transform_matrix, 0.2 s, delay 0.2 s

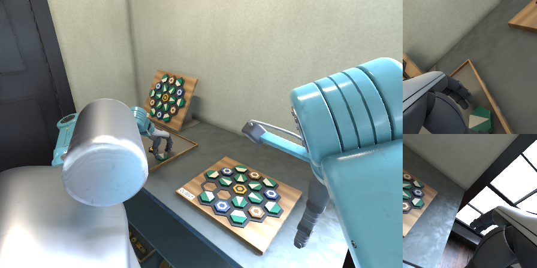R 482 -297 296, 0 0 -100, 100 0 0, 96, tips 15 -12 123, 21 106 124, 4 106 125. L 516 371 39, 0 0 -100, -94 -34 0, 50, tips 15 -14 124, 22 -79 125, 4 -80 125. Base. Camera 199 -374 550, 51 73 -46, 83 -56 3
right matrix: 0.000 1.000 0.000 0.482 1.000 0.000 0.000 -0.297 0.000 0.000 -1.000 0.296; gripper: 0.096; thumb: 0.015 -0.012 0.123; index: 0.021 0.106 0.124; middle: 0.004 0.106 0.125
left matrix: 0.337 -0.942 0.001 0.516 -0.942 -0.337 0.000 0.371 0.000 -0.001 -1.000 0.039; gripper: 0.050; thumb: 0.015 -0.014 0.124; index: 0.022 -0.079 0.125; middle: 0.004 -0.080 0.125
base: 0.000 0.000 0.000

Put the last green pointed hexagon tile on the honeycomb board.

left matrix: 0.340 -0.940 0.004 0.515 -0.940 -0.340 -0.002 0.372 0.003 -0.003 -1.000 0.029; gripper: 0.052; thumb: 0.015 -0.013 0.124; index: 0.022 -0.080 0.125
